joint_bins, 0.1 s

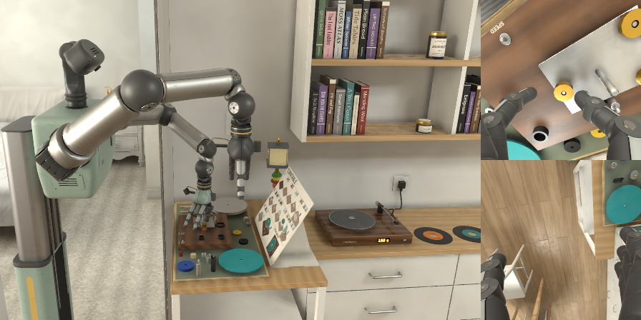R joints 133 25 -121 86 -84 38 52, 571 -199 453, 0 0 -100, 0 100 0, 126, tips 0 -75 145, 23 74 147, 0 74 147, -23 74 147. L joints 77 60 -101 108 -70 -11 16, 442 315 85, -2 -3 -100, 51 86 -3, 44, tips 0 25 145, 23 -103 129, 0 -36 148, -23 -102 129. Torso joints 831. Base. Camera 520 -1475 954, 4 95 -32, 100 -3 2

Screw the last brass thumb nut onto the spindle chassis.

128 128 128 128 128 128 128 255 128 128 128 128 128 128 128 128 128 128 128 128 128 128 128 128 128 128 125 63 128 128 128 128 128 128 128 128 128 128 128 128 128 128 128 128
